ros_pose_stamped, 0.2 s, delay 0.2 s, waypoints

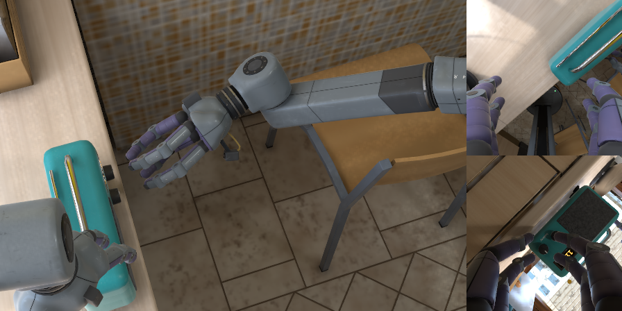R 701 -278 953, 47 84 -26, -50 50 71, 36, tips 22 -28 176, 22 28 176, -22 28 176, -22 -28 176. L 620 -3 1125, 0 0 -100, 0 -100 0, 151, tips 22 88 176, 22 -88 176, -22 -88 176, -22 88 176. Camera 388 82 1961, 16 -40 -90, -89 -44 4
right_pose: {position: {x: 0.7014, y: -0.2778, z: 0.9528}, orientation: {x: -0.093, y: 0.789, z: 0.492, w: 0.357}}
right_gripper: {position: 0.0363}
right_thumb: {thumb_x: 0.0221, thumb_y: -0.0279, thumb_z: 0.1763}
right_index: {index_x: 0.0221, index_y: 0.0276, index_z: 0.1761}
right_middle: {middle_x: -0.0221, middle_y: 0.0276, middle_z: 0.1761}
right_ring: {ring_x: -0.0221, ring_y: -0.0275, ring_z: 0.1761}
left_pose: {position: {x: 0.6205, y: -0.0030, z: 1.1254}, orientation: {x: -1.000, y: 0.000, z: 0.000, w: 0.001}}
left_gripper: {position: 0.1513}
left_thumb: {thumb_x: 0.0221, thumb_y: 0.0876, thumb_z: 0.1759}
left_index: {index_x: 0.0221, index_y: -0.0877, index_z: 0.1758}
left_middle: {middle_x: -0.0221, middle_y: -0.0877, middle_z: 0.1758}
left_ring: {ring_x: -0.0221, ring_y: 0.0877, ring_z: 0.1758}

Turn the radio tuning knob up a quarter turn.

right_pose: {position: {x: 0.7102, y: -0.2628, z: 0.9444}, orientation: {x: -0.134, y: 0.814, z: 0.483, w: 0.293}}
right_gripper: {position: 0.0373}
right_thumb: {thumb_x: 0.0221, thumb_y: -0.0283, thumb_z: 0.1765}
right_index: {index_x: 0.0221, index_y: 0.0283, index_z: 0.1763}
right_middle: {middle_x: -0.0221, middle_y: 0.0283, middle_z: 0.1763}
right_ring: {ring_x: -0.0221, ring_y: -0.0283, ring_z: 0.1763}
left_pose: {position: {x: 0.6201, y: -0.0031, z: 1.1257}, orientation: {x: -1.000, y: 0.000, z: 0.000, w: 0.000}}
